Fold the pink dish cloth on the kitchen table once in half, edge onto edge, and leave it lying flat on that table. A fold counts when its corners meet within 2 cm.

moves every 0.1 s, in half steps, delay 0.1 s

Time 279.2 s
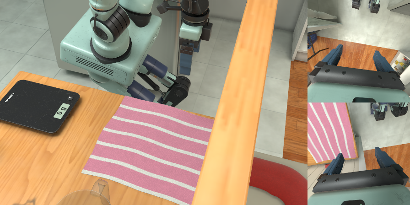C546 R527661442500600500531500595094e465598484 L581651510500600500531500595094e537612567

hold
R482506489
R456514475
R427524457
R408532446
R398538439
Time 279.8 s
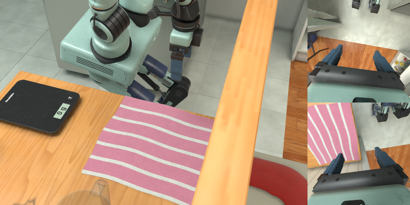C546 R519664437500600500531500595094e462598485 L581651510500600500531500595094e537612567

R395542438
R395546438
R396550440
R396554442
R398560441
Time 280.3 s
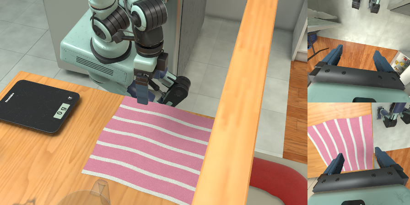C546 R497673424500600500531500595094e458598486 L581650510500600500531500595094e537612567

R401564442
R406572445
R414578451
R424584456
R441580467
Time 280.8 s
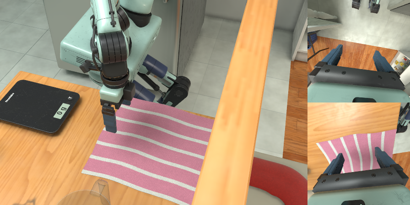C546 R477688413500600501531499595094e462599481 L581650510500600500531500595094e537612567

R461570477
R477556487
R489542493
R495528497
hold
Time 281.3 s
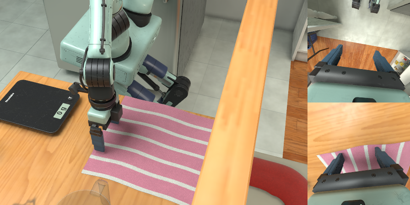C546 R470701409500600500531500595094e470603472 L581650510500600500531500595094e537612567

hold
hold
R498504501
R492504501
R482504502
R467504502
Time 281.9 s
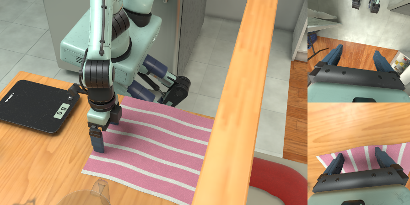C546 R469702409500600500531500595094e471603472 L581651510500600500531500595094e537612567

R455504504
R444504504
R441504505
R444504504
R453500503
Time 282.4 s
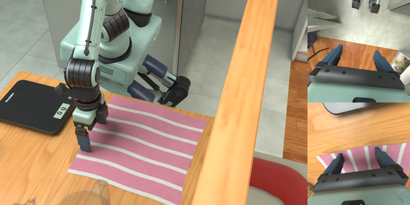C546 R459702409500600500531500595094e470603472 L581651510500600500531500595094e537612567

R468484498500502500500
R480462492500506500490
R487446479500518500500
R485444469502532499480
R482454459502542499500
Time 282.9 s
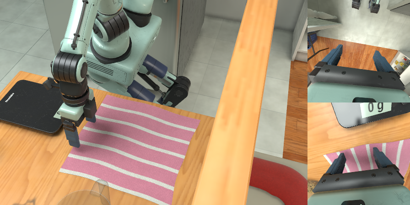C546 R453696407500600500537500593071e469603472 L581650510500600500531500595094e537612567

R480464454502544499487
R478472453502546499500
R477478451501544497487
R477482449501546497500
R476486447501544497490
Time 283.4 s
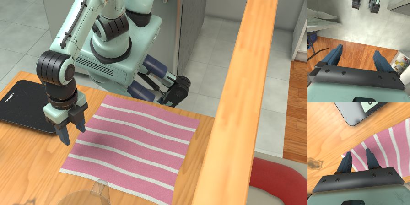C546 R449689398501600501565498576043e474608465 L581650510500600500531500595094e537612567

R475490445502546499500
R475494445500546500500
R476498441500544500500
R479502442500540500500
R484504457502528499500
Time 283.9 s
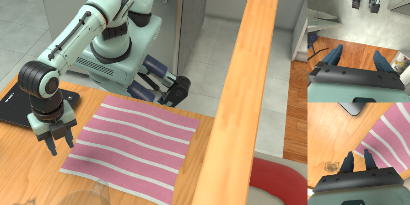C546 R444687386502600502586497550033e477619452 L581650510500600500531500595094e537612567

hold
hold
hold
hold
hold
R506530498498494501500
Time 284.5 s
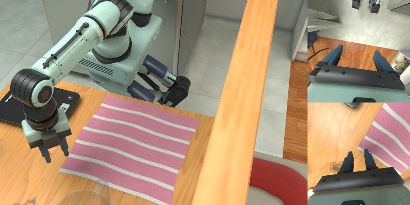C546 R442687382503600502591496542033e475625447 L581650510500600500531500595094e537612567

R509558497498490501500
R511574496500490500500
R508568497
R504552499500496500500
R502536499
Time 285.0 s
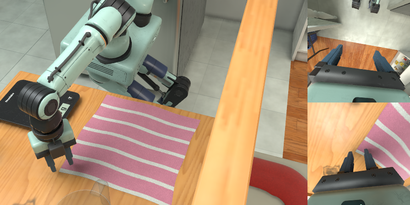C546 R444698381503600502588497546033e477627445 L581651510500600500531500595094e537612567

R502522499
R503512501500500500490
R505504503
R508502506500500500488
R511502507
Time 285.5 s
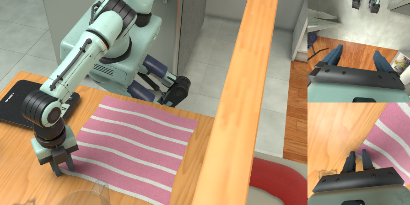C546 R444702381503600502588497547023e477628445 L581650510500600500531500595094e537612567

R511502507500500500494
R513502506500500500494
R513504506
R511504507
R509500509
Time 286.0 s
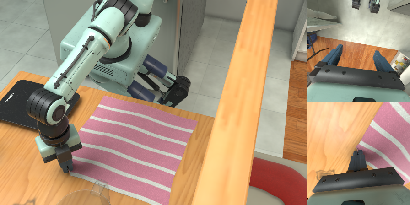C546 R447702382503600501588497547002e479626446 L581650510500600500531500595094e537612567

R510490524502494499500e510480518
R514474542502486499500
R515458558500474500500
R516452568500466500500
R517452570498460501500
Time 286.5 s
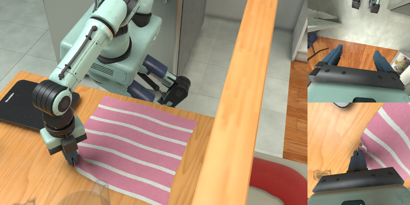C546 R449699388503600502585497553002e480620452 L581650510500600500531500595094e537612567

R516456568500456500500
R517456564500456500500
R518456561500456500500
R520458559500456500500
R521460556500456500500
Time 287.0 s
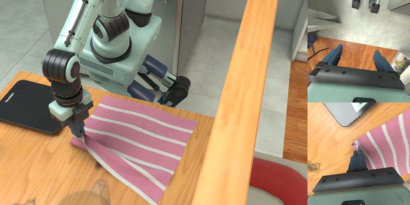C546 R453689403502600501564498577002e471605470 L581651510500600500531500595094e537612567

R521462556500456500500
R523462556500456500500
R523466558500456500500
R526472559499456503500
R526482561498456501500
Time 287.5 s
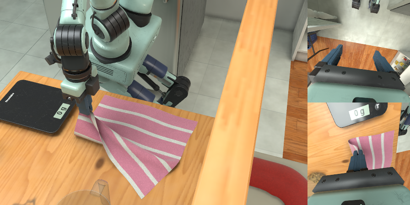C546 R458681415502600501536498593002e456598485 L581650510500600500531500595094e537612567

R529490562500456500500
R530502564500458500500
R528512560500460500500
R518512542500472500500
hold
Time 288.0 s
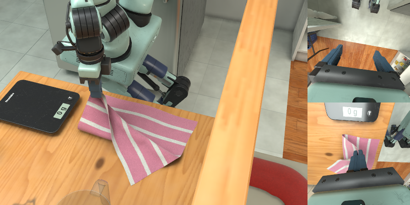C546 R464679428501600501505499600002e446597497 L581651510500600500531500595094e537612567

hold
hold
hold
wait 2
R506514519500486500500
R511528539500470500500
